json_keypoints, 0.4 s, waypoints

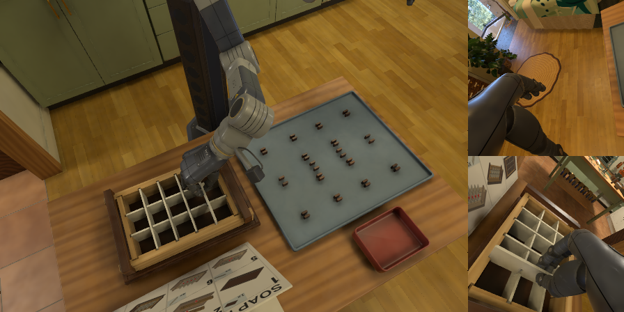R 348 -573 110, -5 -6 -100, -59 -80 8, 0, tips 16 39 124, 24 52 126, 7 54 125, -10 43 56, -22 41 51. L 493 113 266, 0 0 -100, -100 0 0, 96, tips 15 12 123, 21 -106 124, 4 -106 125, -13 -107 122, -28 -104 102. Base. Camera 603 -761 759, -32 40 -86, 83 55 -5
{"right": {"points": [355.1, -565.9, 229.9, 354.4, -564.7, 109.5, 342.6, -580.8, 111.1], "thumb": [15.7, 39.3, 124.3], "index": [24.1, 52.2, 125.6], "middle": [6.7, 53.6, 125.1], "ring": [-10.3, 42.9, 55.6], "little": [-21.8, 41.5, 50.8]}, "left": {"points": [493.3, 112.6, 385.9, 435.0, 112.8, 266.0, 551.0, 112.7, 265.7], "thumb": [15.0, 12.0, 123.1], "index": [21.1, -105.7, 124.2], "middle": [4.0, -106.2, 125.3], "ring": [-12.6, -106.9, 121.5], "little": [-28.2, -104.4, 102.2]}, "base": [0.0, 0.0, 0.000]}

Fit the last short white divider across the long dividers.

{"right": {"points": [351.1, -562.6, 219.6, 352.7, -562.8, 99.2, 340.9, -578.8, 100.7], "thumb": [20.3, 59.3, 116.2], "index": [20.8, 40.4, 120.6], "middle": [5.6, 44.3, 120.1], "ring": [-10.5, 43.2, 55.4], "little": [-21.3, 41.4, 50.8]}, "left": {"points": [493.0, 112.8, 385.9, 434.9, 112.9, 266.0, 550.9, 112.9, 265.9]}, "base": [-0.2, 0.0, 0.000]}
